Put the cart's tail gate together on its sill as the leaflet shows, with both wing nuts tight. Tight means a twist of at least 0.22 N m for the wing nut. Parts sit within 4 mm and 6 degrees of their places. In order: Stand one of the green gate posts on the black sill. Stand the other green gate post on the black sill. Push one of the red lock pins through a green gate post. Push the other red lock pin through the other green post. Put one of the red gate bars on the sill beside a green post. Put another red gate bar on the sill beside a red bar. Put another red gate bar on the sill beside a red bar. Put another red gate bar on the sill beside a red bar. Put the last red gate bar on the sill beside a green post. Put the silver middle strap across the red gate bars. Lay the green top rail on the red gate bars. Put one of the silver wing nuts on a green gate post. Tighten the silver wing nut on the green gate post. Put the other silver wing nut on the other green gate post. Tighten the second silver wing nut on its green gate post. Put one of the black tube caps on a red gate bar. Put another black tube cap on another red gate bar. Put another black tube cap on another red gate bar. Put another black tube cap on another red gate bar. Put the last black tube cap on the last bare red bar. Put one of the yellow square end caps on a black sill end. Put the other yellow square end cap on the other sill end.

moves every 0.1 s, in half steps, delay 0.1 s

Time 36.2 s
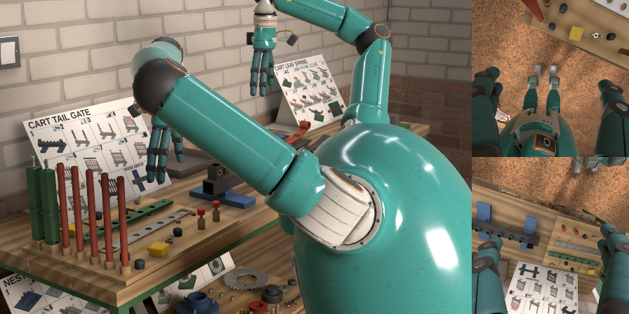C516 R518577678500600500474500403126t500425646i512574647m488574647e585550677 L464605594500600500526500597126t500575645i512426647m488426647e470549519

hold
R500504497497500500500
R499508494495500503500e507504501
R499516486489500507500e516506500
R495524475481500510500e521514506
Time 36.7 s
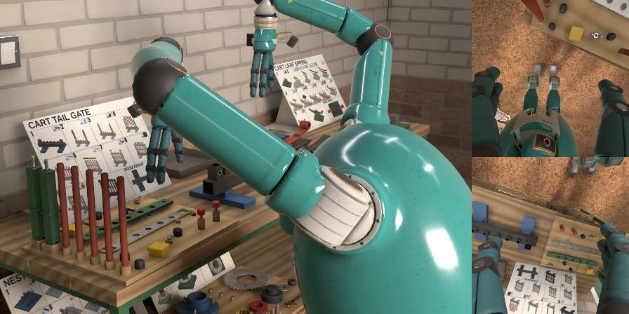C516 R517578677498600497474497403126t500425646i512574647m488574647e586550678 L464605594500600500526500597126t500575645i512426647m488426647e470550519

R494532467474500513500
R492540462470500514500
R492546460469502516500
R494546459468502518500e543518494
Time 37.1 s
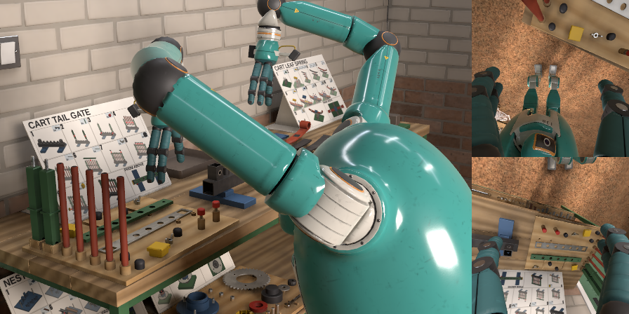C516 R516586669488597478475475406126t500425646i512574647m488574647e591555680 L464605594500600500526500597126t500575645i512426647m488426647e470549519

R496544461468500518500
R496548461468500518500
R496548461469500516500
R496546461469500516500
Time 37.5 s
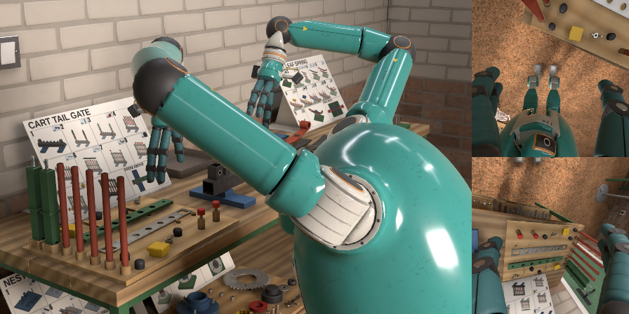C516 R514596659476586455479451415126t500425646i512574647m488574647e600558678 L464605594500600500526500597126t500575645i512426647m488426647e470549519

R496548461468502518500
R497548459466502516500
R497548459468500518500
R496548458468500518500
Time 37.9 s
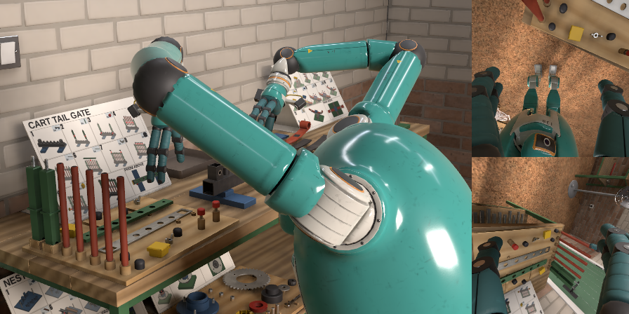C516 R513606650466569436486429431126t500425646i512574647m488574647e606560676 L464605594500600500526500597126t500575645i512426647m488426647e470549519

R496546458469500516500
R497546456469500516500
R497548456469502516500
R496550458468502518500
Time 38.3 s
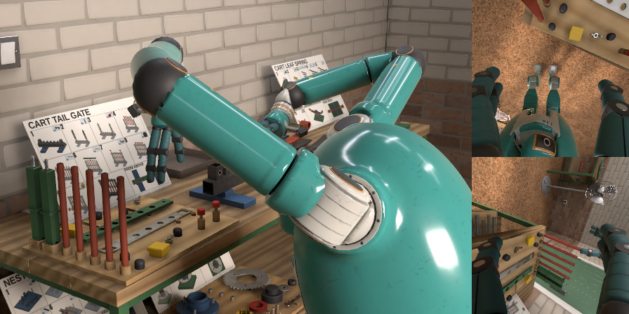C516 R512616640459547422497414450126t500425646i512574647m488574647e607564677 L464605594500600500526500597126t500575645i512426647m488426647e470549519

R494550459469500516500
R497550459469500516500
R497550459468500518500
R496548458468500518500
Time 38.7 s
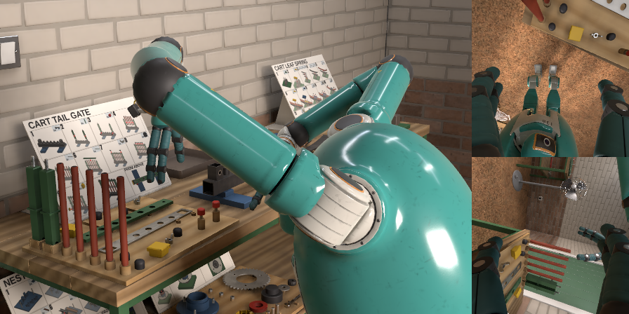C516 R511626630454521414508404473126t500425646i512574647m488574647e601571684 L464605594500600500526500597126t500575645i512426647m488426647e470549519

R493548458470500517500
R493548458470500517500
R494544459473502514500
R495538465477502512500e399556523
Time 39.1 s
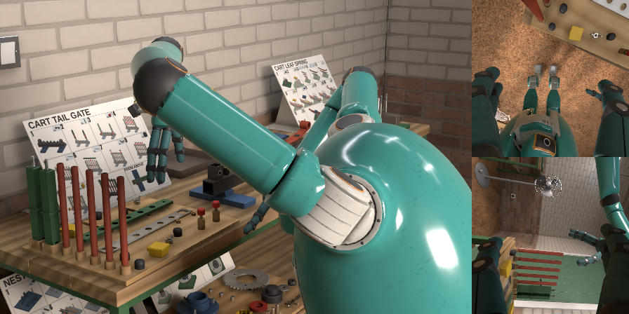C516 R510636621453494412520402496126t500425646i512574647m488574647e581579694 L464605594500600500526500597126t500575645i512426647m488426647e470549519

R496530471481502510500
R497520482487502507500
R496510492493500505500
hold
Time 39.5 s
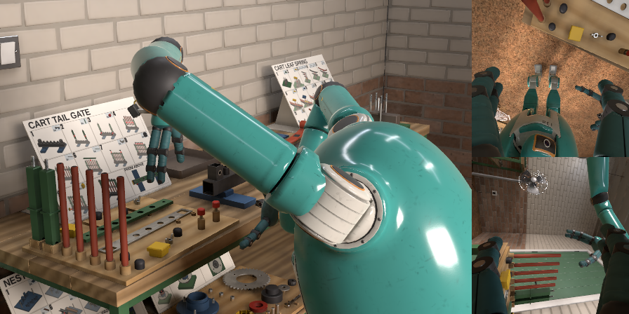C516 R509641616453480414526404508126t500425646i512574647m488574647e564590697 L464605594500600500526500597126t500575645i512426647m488426647e470549519

R500500500500500500500
hold
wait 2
B501497498
B502493495
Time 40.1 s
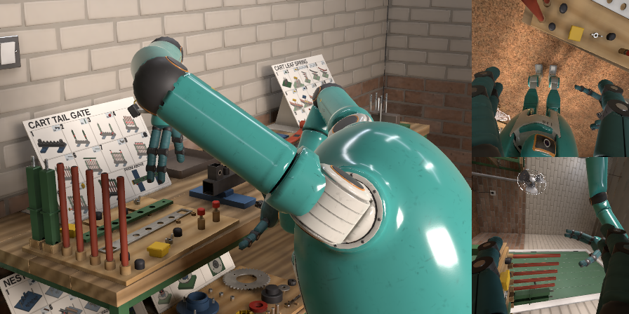C516 R509641616453479414527404509126t500425646i512574647m488574647e562591697 L464605594500600500526500597126t500575645i512426647m488426647e470549519

B502490493
R500502503 B503488491
B504485489
B505482487
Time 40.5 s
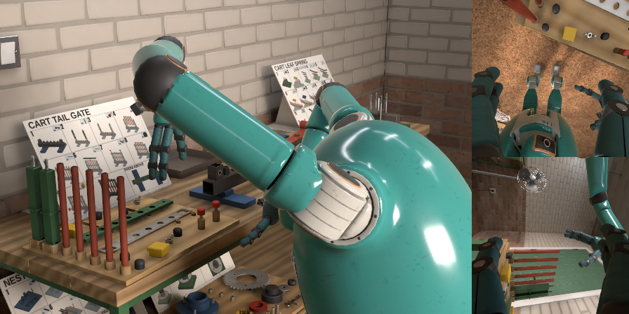C516 R510641621451479415527404508126t500425646i512574647m488574647e565591701 L465605600500600500528500596126t500575645i512426647m488426647e470549525

B505479485
B506476483
B506474481
B507472480
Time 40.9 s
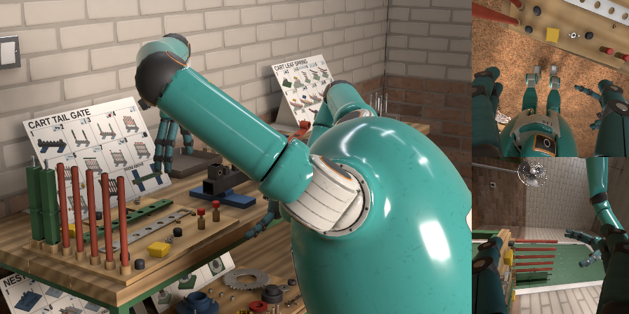C516 R513641633447479417527404507126t500425646i512574647m488574647e572591711 L467605614500600500532500595126t500575645i512426647m488426647e469549539

B508470478
B508468477
B508466476
B508464475
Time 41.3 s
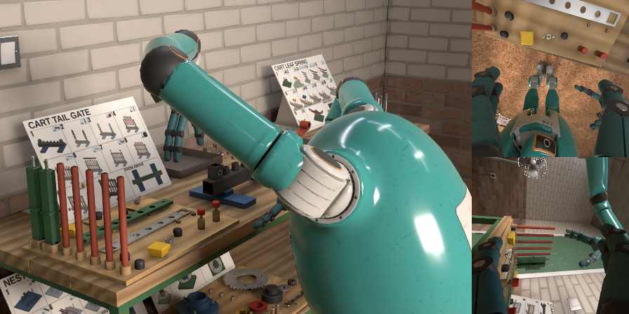C516 R519641649442479421528404505126t500425646i512574647m488574647e583591723 L471605633500600500538500592126t500575645i512426647m488426647e468549559

B509464474
B509463473
B509461472
B509460471
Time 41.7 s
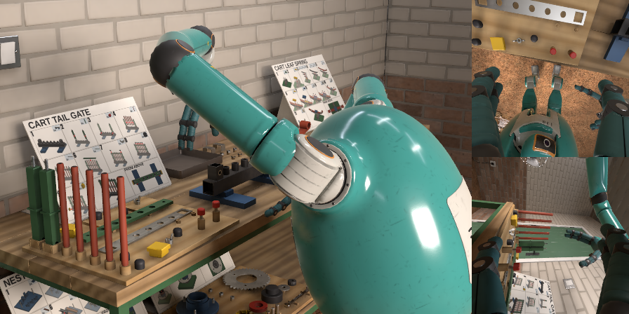C516 R527641669436479426528404503126t500425646i512574647m488574647e597591738 L479605657500600500545500589126t500575645i512426647m488426647e470549583

B509460471
B509461472
B510461472
B510461472
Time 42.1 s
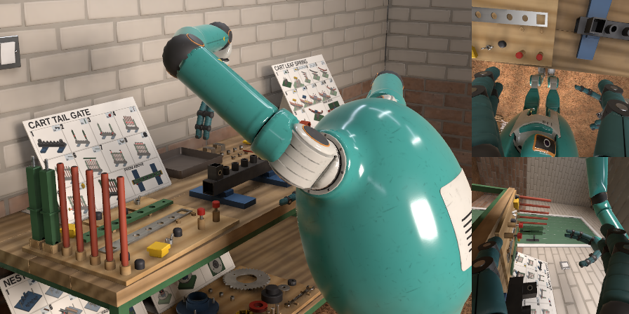C516 R538641690430479432528404500126t500425646i512574647m488574647e614591752 L489605682500600500553500585126t500575645i512426647m488426647e474549609

B509462472
B509463473
B509464474
B508465475
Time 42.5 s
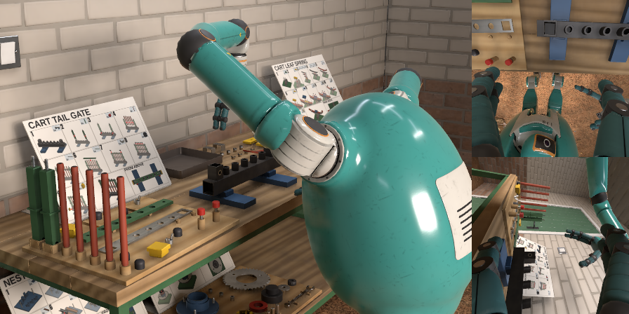C516 R551641710424479438528404498126t500425646i512574647m488574647e631591765 L501605706500600500560500580126t500575645i512426647m488426647e479549634

B508466476
B508468477
B507471479
B506473481
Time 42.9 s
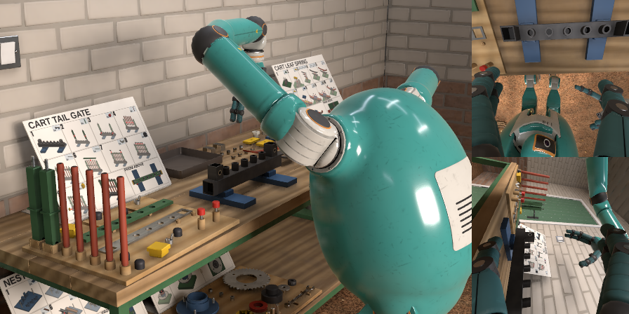C516 R563641726420479444528404496126t500425646i512574647m488574647e647591775 L513605726500600500566500575126t500575645i512426647m488426647e486549656

B506476482
B506478483
B505480486
B504483488
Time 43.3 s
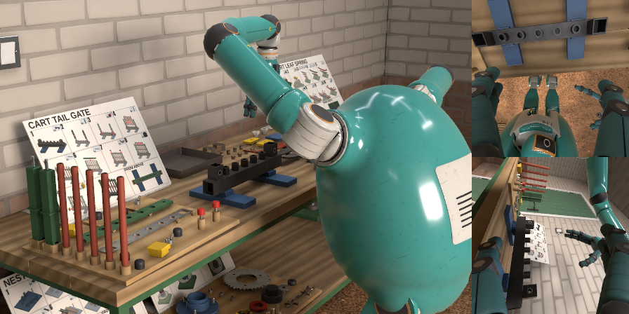C516 R573641737417479448528404494126t500425646i512574647m488574647e659591781 L523605740500600500570500571126t500575645i512426647m488426647e492549671

B504486490
B503489492
B502492494
B501495496
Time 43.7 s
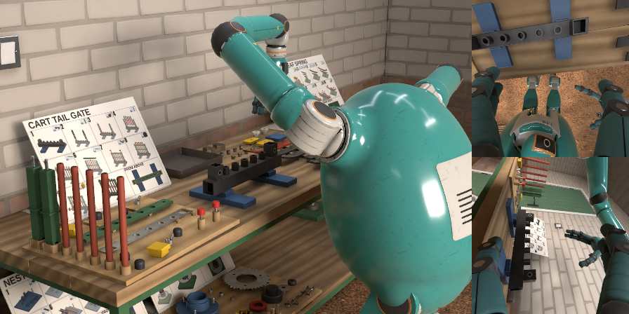C516 R578641743415479451527404494126t500425646i512574647m488574647e667591785 L529605747500600500572500569126t500575645i512426647m488426647e496549680

hold
hold
hold
hold
